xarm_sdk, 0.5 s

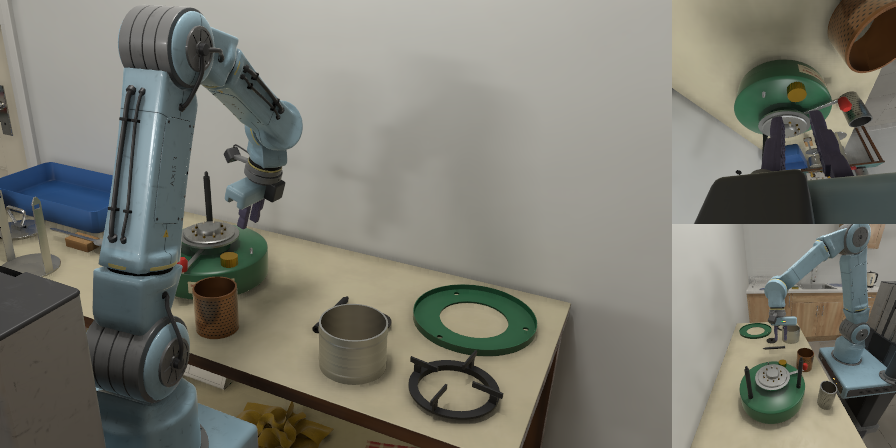R 471 85 175, 2 28 -96, -100 8 0, 26. Camera -472 -569 668, 81 41 -41, 46 -89 1
arm.set_servo_cartesian([470.5, 85.2, 174.6, 179.9, 16.4, -94.3])
arm.set_gripper_position(310)

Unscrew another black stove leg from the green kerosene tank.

arm.set_servo_cartesian([451.3, 140.0, 205.1, 179.9, 7.0, -126.7])
arm.set_gripper_position(269)
